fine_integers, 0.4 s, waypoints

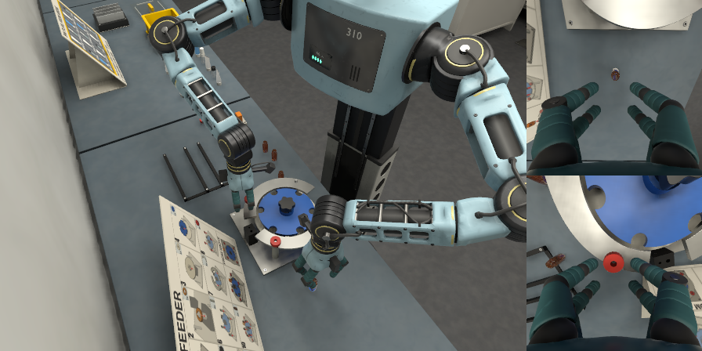R 357 -86 945, 0 0 -100, 58 81 0, 42, tips 18 -29 131, 19 29 131, -19 29 131, -19 -29 131. L 390 209 964, 0 0 -100, -95 31 0, 40, tips 19 28 131, 19 -29 131, -19 -28 131, -19 28 131. Base. Camera 742 396 1753, -46 -47 -76, -70 71 -2
35700,-8587,94455,-9579,-29905,2,4208,1819,-2905,13143,1857,2922,13100,-1857,2909,13136,-1857,-2920,13146,39032,20864,96414,18451,-25421,30,4049,1890,2817,13141,1857,-2852,13112,-1857,-2777,13067,-1857,2783,13087,0,0,0

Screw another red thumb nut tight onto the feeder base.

35744,-8668,94275,-9574,-29907,-1,3018,1819,-2208,13145,1857,2422,13100,-1857,2247,13137,-1857,-2320,13146,39029,20878,96409,18450,-25421,28,4029,1868,2796,13093,1857,-2855,13110,-1857,-2812,13073,-1857,2764,13080,3,-1,0
